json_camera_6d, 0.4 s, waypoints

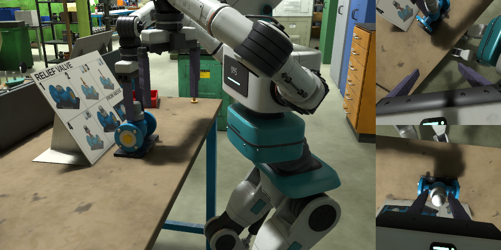R -163 -39 1112, 2 94 35, -29 34 -90, 64. L -41 -71 899, 2 94 35, 82 -21 54, 128. Base. Camera 463, -2 -94 -35
{"right": {"position": [-0.163, -0.039, 1.112], "rotation": [0.958, 0.085, -0.273, -0.285, 0.338, -0.897], "gripper": 0.064}, "left": {"position": [-0.041, -0.071, 0.899], "rotation": [-0.577, -0.276, 0.769, 0.817, -0.213, 0.536], "gripper": 0.128}, "base": [0.000, 0.000, 0.000]}

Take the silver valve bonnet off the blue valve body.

{"right": {"position": [-0.163, -0.039, 1.111], "rotation": [0.449, 0.304, -0.840, -0.893, 0.171, -0.416], "gripper": 0.064}, "left": {"position": [-0.041, -0.071, 0.899], "rotation": [-0.576, -0.276, 0.769, 0.817, -0.213, 0.536], "gripper": 0.128}, "base": [0.000, 0.000, 0.000]}
